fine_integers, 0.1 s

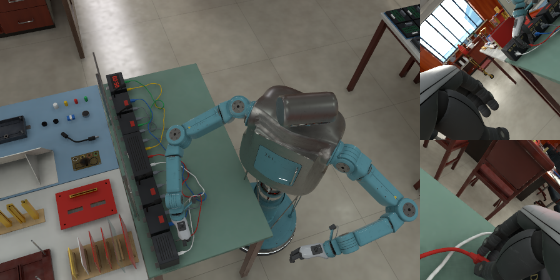R 543 -215 41, -2 2 -100, 70 72 0, 8, tips 14 33 125, 22 55 126, 5 57 125. L 419 250 182, 19 -23 -96, -62 73 -30, 28, tips 15 -25 125, 21 -68 126, 4 -68 125. Base. Camera 1048 117 1795, -49 -24 -84, -50 86 4
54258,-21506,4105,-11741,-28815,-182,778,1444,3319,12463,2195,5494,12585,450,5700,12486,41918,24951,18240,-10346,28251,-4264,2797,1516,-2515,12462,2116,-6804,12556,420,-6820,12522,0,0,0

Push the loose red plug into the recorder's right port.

54341,-21550,4051,-11878,-28762,-178,0,1667,5043,11885,1992,4336,12099,463,5070,12170,41924,24956,18231,-10350,28254,-4267,2787,1499,-2528,12461,2117,-6842,12513,417,-6814,12526,-10,-1,-1
